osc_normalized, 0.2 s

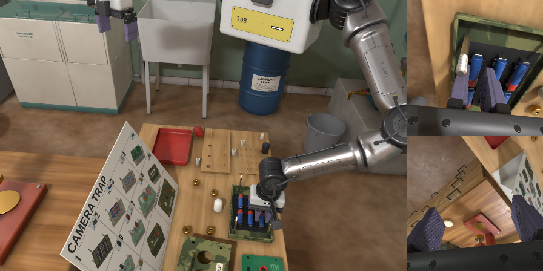R 409 -300 472, 0 0 -100, 0 100 0, 94. L 421 235 41, 0 0 -100, 44 -90 0, 19. Base. Camera 1013 372 803, -67 -40 -63, -55 84 4

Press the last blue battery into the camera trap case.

[0.000, 0.000, 0.000, 0.000, 0.000, 0.000, -1.00, -0.006, 0.004, 0.005, 0.000, 0.001, 0.006, 0.98, 0.000, 0.000, 0.000]
